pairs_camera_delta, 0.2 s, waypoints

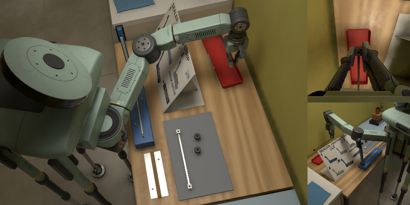R 341 -180 1436, 12 49 86, -97 26 -1, 15. Base. Camera 1351, -12 -49 -86

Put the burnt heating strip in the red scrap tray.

position x=+1 y=+4 z=+10 rotation rx=-0.1 ry=-0.2 rz=-0.4 grip=-15
